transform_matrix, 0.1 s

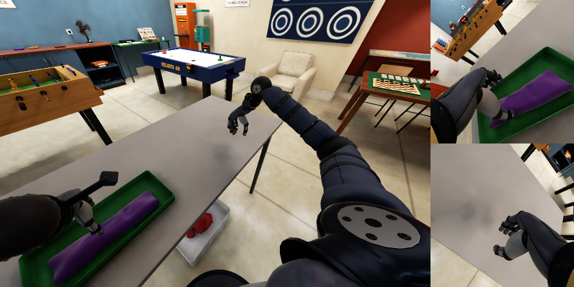R 549 -380 82, -21 -13 -97, 83 51 -24, 36, tips 15 21 124, 21 72 125, 4 72 125, -12 73 121, -28 75 109. L 406 175 97, 2 0 -100, -94 -35 -2, 78, tips 14 0 124, 21 -93 125, 4 -93 125, -13 -94 122, -27 -93 108. Base. Camera 125 -39 487, 67 -34 -66, -46 -89 0
right matrix: -0.521 0.828 -0.205 0.549 0.853 0.505 -0.130 -0.380 -0.004 -0.243 -0.970 0.082; gripper: 0.036; thumb: 0.015 0.021 0.124; index: 0.021 0.072 0.125; middle: 0.004 0.072 0.125; ring: -0.012 0.073 0.121; little: -0.028 0.075 0.109
left matrix: 0.347 -0.938 0.020 0.406 -0.938 -0.347 0.004 0.175 0.003 -0.020 -1.000 0.097; gripper: 0.078; thumb: 0.014 0.000 0.124; index: 0.021 -0.093 0.125; middle: 0.004 -0.093 0.125; ring: -0.013 -0.094 0.122; little: -0.027 -0.093 0.108
base: 0.000 0.000 0.000

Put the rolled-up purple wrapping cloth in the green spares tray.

right matrix: -0.522 0.828 -0.205 0.549 0.853 0.505 -0.130 -0.380 -0.005 -0.243 -0.970 0.083
left matrix: 0.347 -0.938 0.018 0.407 -0.938 -0.347 0.004 0.208 0.003 -0.018 -1.000 0.127; thumb: 0.015 0.000 0.124; middle: 0.004 -0.094 0.125; little: -0.027 -0.095 0.108
